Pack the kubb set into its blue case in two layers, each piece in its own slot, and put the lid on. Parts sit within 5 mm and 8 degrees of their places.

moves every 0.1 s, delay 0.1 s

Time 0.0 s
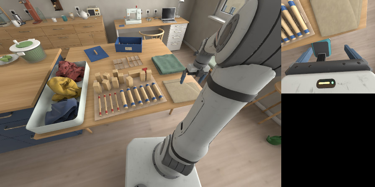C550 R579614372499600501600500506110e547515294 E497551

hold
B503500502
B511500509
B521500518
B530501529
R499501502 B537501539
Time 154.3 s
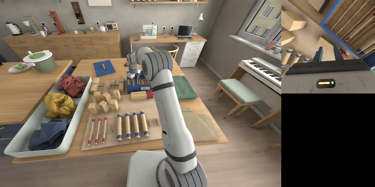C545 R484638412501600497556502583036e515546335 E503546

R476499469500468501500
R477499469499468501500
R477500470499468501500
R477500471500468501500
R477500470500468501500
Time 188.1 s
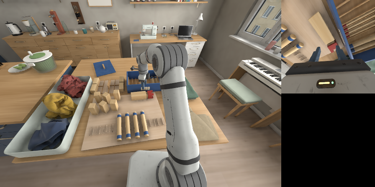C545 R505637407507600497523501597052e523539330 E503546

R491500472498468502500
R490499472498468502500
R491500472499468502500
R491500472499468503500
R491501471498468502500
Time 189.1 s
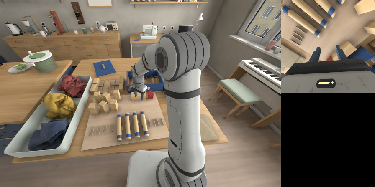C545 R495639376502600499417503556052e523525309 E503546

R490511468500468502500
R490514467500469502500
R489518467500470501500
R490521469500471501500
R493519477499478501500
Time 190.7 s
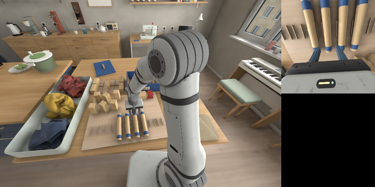C545 R488655354500600500401500484052e518523303 E503546

R500527501
R500522500
R500517500500500500460
R500510500500500500460
R500504500501500501460
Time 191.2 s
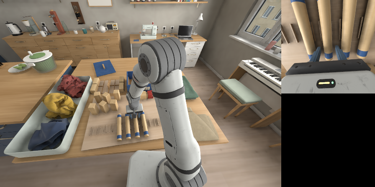C545 R488668354500600500401500484044e513529312 E503546

R500501500501500501460
R500500499500500500500
hold
hold
hold
hold
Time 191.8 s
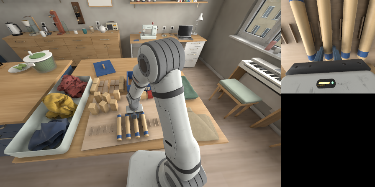C545 R488668354500600500401500484029e513530313 E503546

R500482501500506500500
R501464502500513499500
R503452506500521499500
R505452511500529499500
R508457519500533498500
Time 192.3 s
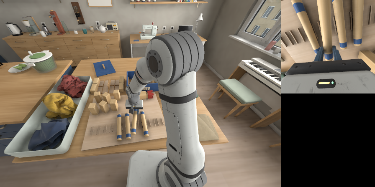C545 R489653356501600501400501507029e518524305 E503546

R510464524500533498500
R511472528500533498500
R512479531501533497500
R513485532501533497500
R513490533502533498500
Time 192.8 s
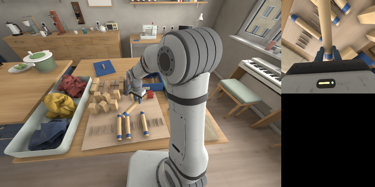C545 R494637370505600500423504564029e523522302 E503546

R513494532502533498500
R513496532502532497500
R513498532503532497500
R513500532503533497500
R513500531503533497500
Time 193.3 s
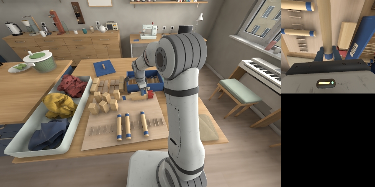C545 R501634387509600499475503597029e523526312 E503546

R513500532503533497500
R513499532504533497500
R513499531504532497500
R513500531505532497500
R513500533505532497500
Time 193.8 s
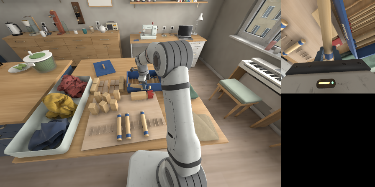C545 R508634404513599498535497594029e523534324 E503546

R514500534505533497500
R515500534505533497500
R515501535505532497500
R515501537505532496500
R516502540506532496500
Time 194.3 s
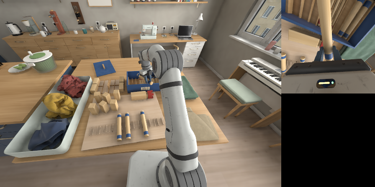C545 R515634423518598497582487556029e524546338 E503546

R516504541506530497500
R514504534505524497500
R510504525504516498500
R505502514502509499500
R503501506501504500500
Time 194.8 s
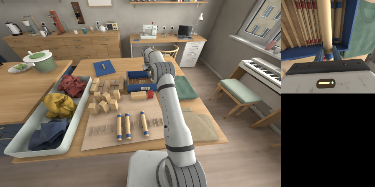C545 R522637441521598496597480515029e526565352 E503546

hold
hold
hold
hold
hold
R500510500
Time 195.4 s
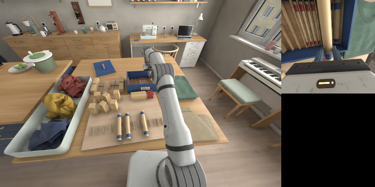C545 R522637442521598495597480513029e526568353 E503546

R501522500
R501533500
R500537499
R499537499500500500500
R499533500
